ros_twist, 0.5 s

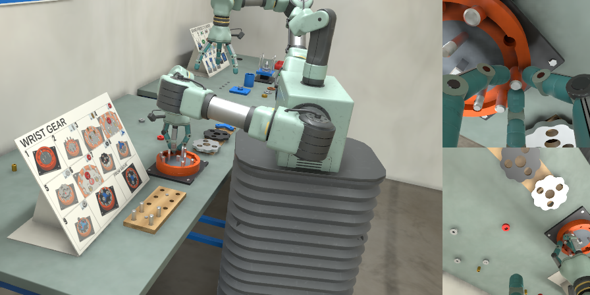R 311 -420 295, 0 0 -100, 0 100 0, 142, tips 0 -82 147, 71 41 147, -71 41 147. L 418 -167 56, 0 0 -100, 87 -50 0, 15, tips 0 16 146, 14 -7 146, -13 -8 146. Base. Camera 262 1250 676, 0 -92 -39, -99 -4 11

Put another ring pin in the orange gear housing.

right_twist: {linear: {x: 0.000, y: 0.000, z: 0.000}, angular: {x: 0.00, y: 0.00, z: 0.00}}
right_gripper: {position: 0.142}
right_thumb: {thumb_x: 0.000, thumb_y: 0.000, thumb_z: 0.000}
right_index: {index_x: 0.000, index_y: 0.000, index_z: 0.000}
right_middle: {middle_x: 0.000, middle_y: 0.000, middle_z: 0.000}
left_twist: {linear: {x: 0.003, y: 0.026, z: 0.079}, angular: {x: 0.00, y: 0.00, z: -0.03}}
left_gripper: {position: 0.020}
left_thumb: {thumb_x: 0.000, thumb_y: 0.002, thumb_z: 0.000}
left_index: {index_x: 0.000, index_y: 0.000, index_z: 0.000}
left_middle: {middle_x: -0.003, middle_y: -0.001, middle_z: 0.000}
cmd_vel: {linear: {x: 0.000, y: 0.000}, angular: {z: 0.000}}
